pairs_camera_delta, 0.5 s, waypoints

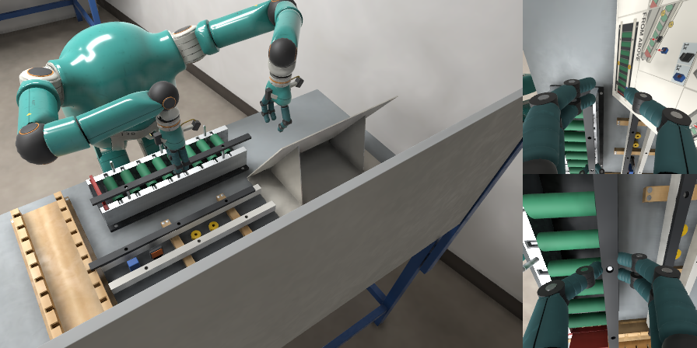R -239 -25 1153, -1 70 71, 56 59 -57, 13, tips 0 -16 144, 12 15 146, -12 15 146. L 42 -154 1208, -5 66 75, 54 65 -53, 35, tips 0 27 145, 12 -25 147, -12 -26 147. Base. Camera 984, 5 -66 -75

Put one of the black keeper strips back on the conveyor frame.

R: position x=-1 y=+9 z=+11 grip=-13 thumb thumb_x=+0 thumb_y=+29 thumb_z=-16 index index_x=+0 index_y=-24 index_z=-11 middle middle_x=+0 middle_y=-26 middle_z=-13 | L: position x=+0 y=+0 z=+0 grip=-1 thumb thumb_x=+0 thumb_y=+0 thumb_z=+0 index index_x=+0 index_y=+0 index_z=+0 middle middle_x=+0 middle_y=+0 middle_z=+0 | base forward=+0 left=+0 turn_left=+0.0
